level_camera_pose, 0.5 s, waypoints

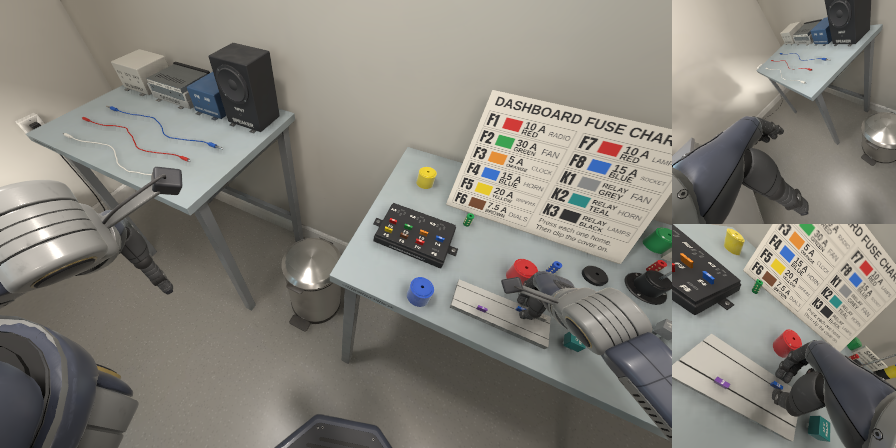R 390 591 263, 1 100 1, 46 -2 89, 16, tips 15 32 124, 23 63 125, 6 63 125, -10 40 66, -21 39 60. L -285 392 247, 7 100 7, 71 0 -71, 96, tips 15 12 123, 21 -106 124, 4 -106 125, -13 -107 122, -28 -104 102. Base. Camera 625, 0 77 63, 100 0 0
R598648316501600501546498589016t500500500i500500500m500500500r500500500l500500500 L429598312507600507571500429096t500500500i500500500m500500500r500500500l500500500 B500500500

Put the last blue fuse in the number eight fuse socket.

R597649316501600501546498589007t500505500i500495500m500495500r500501499l500501499 L428598312507600507571500429096
